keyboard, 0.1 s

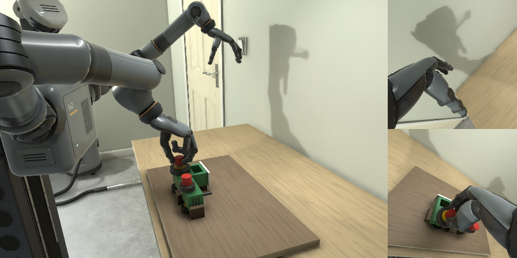R -58 310 688, -1 100 0, 100 1 4, 16, tips 17 31 123, 25 64 124, 6 63 124, -13 40 61. L 121 98 1162, 0 100 0, -100 0 -7, 96, tips 17 13 122, 29 -106 123, 6 -107 125, -18 -107 121. Camera 428, -2 32 95, 100 5 0

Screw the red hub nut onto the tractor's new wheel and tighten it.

R> s1 e12 x15
